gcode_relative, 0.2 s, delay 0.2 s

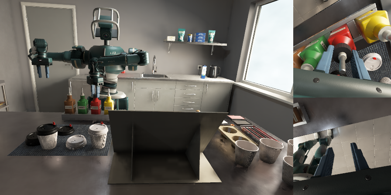R 279 -379 262, 0 0 -100, 1 -100 0, 36. L 368 -21 164, 0 0 -100, 64 77 0, 35. Base. Camera 1460 233 467, -96 7 -27, 6 100 5

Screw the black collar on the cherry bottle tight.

T2 G91 G1 X0.0 Y0.0 Z0.0 A0.0 B0.0 C-7.0 S0.2
